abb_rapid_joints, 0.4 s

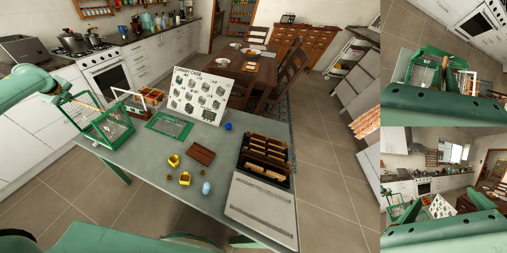R joints 94 56 -32 121 -126 75 -7, 467 -188 680, 81 59 -7, 58 -75 32, 110. L joints 67 72 -56 67 75 -69 -81, 552 688 259, 49 41 -77, 87 -23 43, 11. Torso joints 358. Base. Head 10 47. Camera 138 14 615, 68 12 -73, 17 -98 0
T_ROB_R: MoveAbsJ [94.0,56.1,-32.2,121.3,-125.6,75.0,-6.7], vmax, fine, tool0;
T_ROB_R: g_MoveTo 110.0;
T_ROB_L: MoveAbsJ [66.6,72.1,-55.9,66.5,75.3,-68.8,-80.9], vmax, fine, tool0;
T_ROB_L: g_MoveTo 10.8;
Set_torso [358.3];
Set_base [0.0,0.0,0.0];
Set_head [10.1,46.7];

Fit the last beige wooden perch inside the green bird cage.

T_ROB_R: MoveAbsJ [94.1,56.0,-32.2,121.2,-125.6,75.1,-6.8], vmax, fine, tool0;
T_ROB_L: MoveAbsJ [63.8,71.2,-58.1,65.5,72.0,-63.5,-80.0], vmax, fine, tool0;
T_ROB_L: g_MoveTo 0.0;
Set_base [0.0,-0.1,0.0];
